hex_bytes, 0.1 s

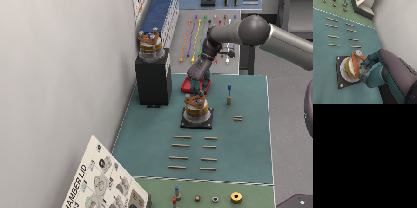R 97 1057 1483, 1 100 0, -74 0 -67, 12, tips 14 33 124, 23 61 125, 5 59 124, -10 43 56, -22 42 51. Base. Camera 1180, -5 60 80, 100 8 0

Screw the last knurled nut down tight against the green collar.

80080080080080088DFFF800800800800800800800800800800800800800800800800800800
